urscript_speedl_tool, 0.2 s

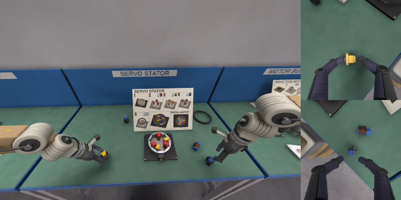R 319 491 228, -10 99 8, 66 1 75, 37, tips 0 -27 146, 0 27 146. L -255 558 258, 30 90 32, 72 0 -69, 36, tips 0 27 146, 0 -25 147. Base. Head -1 37. Camera 613, 0 60 80, 100 0 0

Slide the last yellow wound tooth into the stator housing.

speedl(in_tool([0.000, 0.000, 0.000, 0.00, 0.00, 0.00]), a=5) # right
rq_move(178) # right
set_thumb([0.000, 0.000, 0.000]) # right
set_index([0.000, 0.000, 0.000]) # right
speedl(in_tool([0.000, 0.000, 0.000, 0.00, 0.00, 0.00]), a=5) # left
rq_move(212) # left
set_thumb([0.000, -0.042, -0.002]) # left
set_index([0.000, 0.047, 0.000]) # left
set_base([0.000, 0.000, 0.00])
set_head([0.00, 0.00])
